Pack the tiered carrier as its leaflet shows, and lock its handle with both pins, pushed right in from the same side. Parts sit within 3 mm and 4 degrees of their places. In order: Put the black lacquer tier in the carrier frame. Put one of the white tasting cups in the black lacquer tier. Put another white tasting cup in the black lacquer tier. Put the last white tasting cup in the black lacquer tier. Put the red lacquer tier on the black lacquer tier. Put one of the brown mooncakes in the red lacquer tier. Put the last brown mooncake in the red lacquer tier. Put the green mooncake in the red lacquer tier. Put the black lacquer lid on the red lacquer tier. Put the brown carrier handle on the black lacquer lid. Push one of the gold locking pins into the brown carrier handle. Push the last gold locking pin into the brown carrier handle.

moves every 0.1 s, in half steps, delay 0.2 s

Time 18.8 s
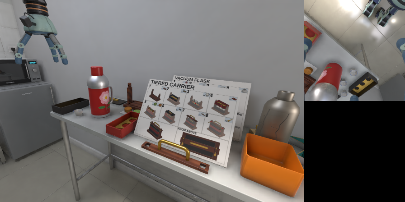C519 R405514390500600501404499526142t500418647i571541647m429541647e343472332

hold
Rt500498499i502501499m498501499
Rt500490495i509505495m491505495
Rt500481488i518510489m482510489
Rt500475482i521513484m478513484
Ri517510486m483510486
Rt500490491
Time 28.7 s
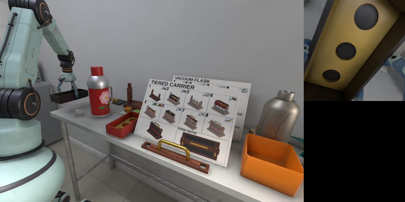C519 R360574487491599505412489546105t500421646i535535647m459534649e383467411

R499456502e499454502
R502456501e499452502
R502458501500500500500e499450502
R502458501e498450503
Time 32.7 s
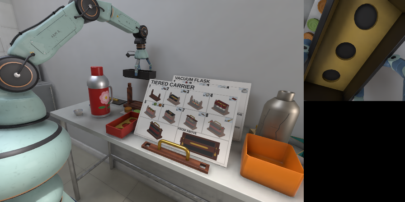C519 R490538499505599511546488588104t500421646i535535647m461534649e430463426

R498516499
hold
hold
hold
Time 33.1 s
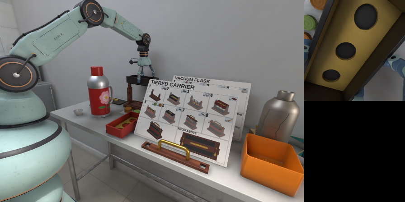C519 R493547498506599511549487586104t500421646i535535647m461534649e433466428

hold
R497498501
hold
R498498499
hold
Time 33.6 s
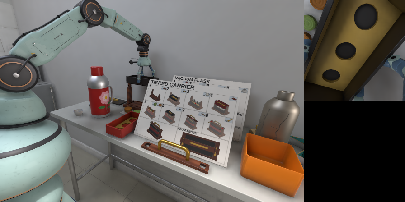C519 R493547498506599511549487586104t500421646i535535647m461534649e433466428

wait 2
R499500497
R500502493
R501504494502500501500
R501506498
R500510500
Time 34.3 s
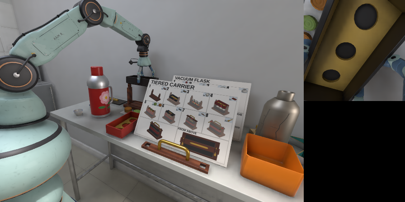C519 R493547498506599511549487586104t500421646i535535647m461534649e432465427

R498510499
R498510499
R500508500
R500510500
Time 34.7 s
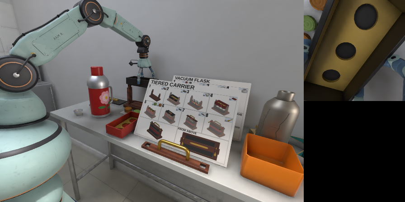C519 R493549497506599512549487586104t500421646i535535647m461534649e433465427

R500510500
R500510500
R500508500
R500508500
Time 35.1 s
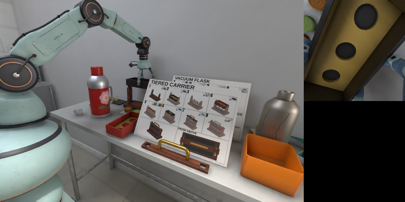C519 R493552497506599512549487586104t500421646i535535647m461534649e433466427

R500510500
R500510500
R500508500
R498508499
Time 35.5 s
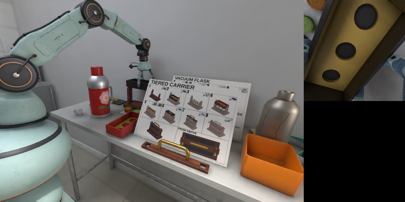C519 R493554497506599512549487586104t500421646i535535647m461534649e433466428

R498510499
R500510500
R500510500
R500510500
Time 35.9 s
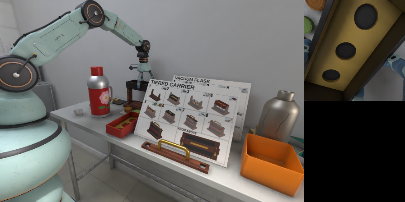C519 R493557497506599512549487586104t500421646i535535647m461534649e434467428

R500510500
hold
hold
hold
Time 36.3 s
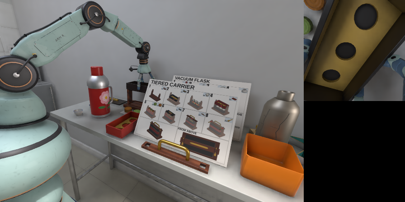C519 R493559497506599512549487586104t500421646i534535647m461534649e434468429

R501518498
R501540498
R500558500
R500564500
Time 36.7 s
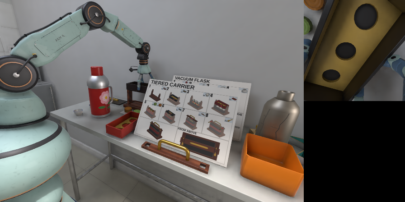C519 R493561497506599512549487586104t500421646i534535647m461534649e434468429

R500570500
R500566500
R500554500
R498542499
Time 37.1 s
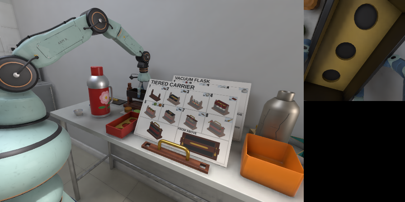C519 R493575497506599511549487586104t500421646i534535647m461534649e437474432

R498520499
hold
R500498500
hold
